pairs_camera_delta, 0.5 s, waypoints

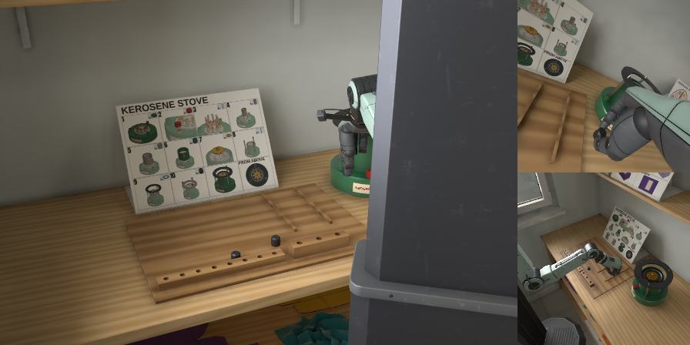R 226 -15 1436, 1 91 41, 5 -41 91, 5, tips 20 40 148, 21 74 150, 9 53 77, -14 50 69. Base. Camera 721, -2 -91 -41

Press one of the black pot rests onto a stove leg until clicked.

position x=+25 y=-119 z=+28 rotation rx=-0.1 ry=+2.3 rz=+0.6 grip=-5 thumb thumb_x=+2 thumb_y=+16 thumb_z=-5 index index_x=+3 index_y=-16 index_z=-6 middle middle_x=+0 middle_y=+0 middle_z=+0 ring ring_x=+0 ring_y=+0 ring_z=-1 | base forward=+0 left=+0 turn_left=+0.0
